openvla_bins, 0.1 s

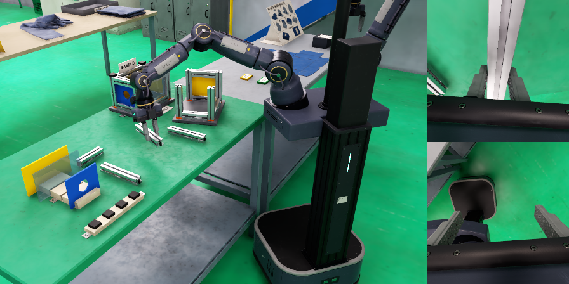R 662 -546 2081, 0 87 48, 95 -15 26, 110. L -242 -23 1688, 16 95 28, 80 -29 52, 30. Base. Camera 888, 0 -87 -49

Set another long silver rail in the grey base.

128 128 128 128 128 128 255 128 124 130 128 130 129 48 128 128 128
